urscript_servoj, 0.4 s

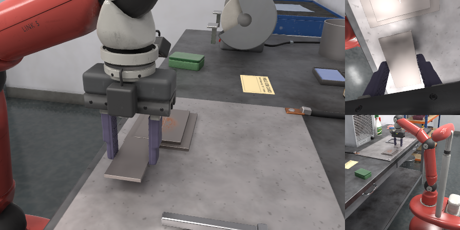R joints -3 2 -17 67 1 111 -103, 412 -80 944, 0 0 -100, 100 0 0, 50. Torso joints 195. Camera 529 -441 1195, -15 88 -45, 98 18 3
servoj([-0.0594, 0.0366, -0.3019, 1.1680, 0.0101, 1.9370, -1.8047])
rq_move(140)
set_torso([0.195])

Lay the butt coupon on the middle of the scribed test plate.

servoj([-0.1054, 0.0346, -0.2591, 1.1663, 0.0093, 1.9411, -1.7169])
rq_move(147)
